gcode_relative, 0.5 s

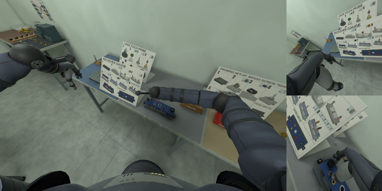R 591 -53 86, 1 -1 -100, 100 -1 1, 34, tips 15 24 124, 25 75 126, 7 72 126, -10 40 64, -22 39 57. L 519 363 331, 0 -1 -100, -99 -17 0, 73, tips 15 -3 125, 24 -91 126, 6 -91 126, -10 -40 66, -21 -39 59. Base. Head 0 50. Camera 129 4 679, 64 0 -77, 0 -100 0

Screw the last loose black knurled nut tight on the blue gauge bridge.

T1 G91 G1 X0.9 Y42.6 Z-1.0 A0.0 B0.0 C0.0 S29.5
T1 M100 (thumb) 1.0 1.6 0.0
T1 M100 (middle) 0.0 -0.5 -0.3
T1 M100 (ring) 0.0 -0.1 1.2
T1 M100 (little) 0.3 -0.2 2.7
M100 (base) -0.3 0.0 -0.1
